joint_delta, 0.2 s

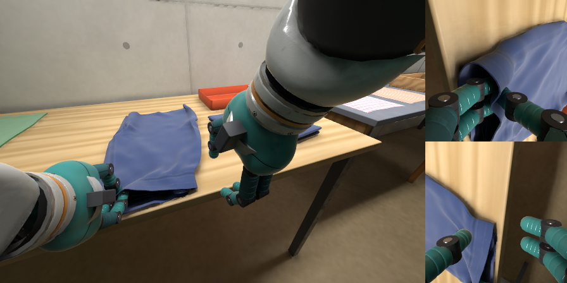R joints 68 54 -77 139 -141 87 91, 371 -115 88, 49 9 -87, -85 -14 -50, 50, tips 0 -34 146, 12 33 146, -12 33 147. L joints 88 39 -110 125 18 -78 -60, 428 65 38, 70 -10 -71, 70 -10 71, 0, tips 0 6 145, 12 -2 147, -12 -2 146. Torso joints 486. Base. Head -20 32. Camera 192 -31 265, 80 -29 -53, -34 -94 0

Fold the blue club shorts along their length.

R500500500500500500500501t500500500i500501500m500500500 L498507497503495502500501t500472480i500526484m500523486 B500500500
